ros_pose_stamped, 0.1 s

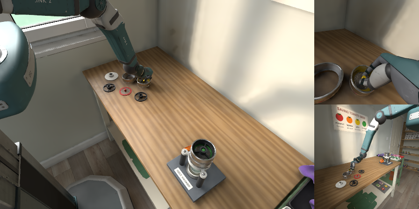R 564 369 28, -6 32 -95, 98 17 0, 1, tips 15 34 125, 16 56 126, 7 44 72. Camera 259 -436 718, 30 62 -72, 90 -43 0
pose: {position: {x: 0.5642, y: 0.3687, z: 0.0281}, orientation: {x: -0.634, y: -0.755, z: -0.105, w: 0.127}}
gripper: {position: 0.0011}
thumb: {thumb_x: 0.0155, thumb_y: 0.0340, thumb_z: 0.1246}
index: {index_x: 0.0161, index_y: 0.0564, index_z: 0.1258}
middle: {middle_x: 0.0066, middle_y: 0.0436, middle_z: 0.0722}

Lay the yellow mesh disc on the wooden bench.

pose: {position: {x: 0.5644, y: 0.3686, z: 0.0277}, orientation: {x: -0.634, y: -0.755, z: -0.106, w: 0.127}}
gripper: {position: 0.0002}
thumb: {thumb_x: 0.0155, thumb_y: 0.0413, thumb_z: 0.1229}
index: {index_x: 0.0172, index_y: 0.0496, index_z: 0.1236}
middle: {middle_x: 0.0066, middle_y: 0.0436, middle_z: 0.0688}
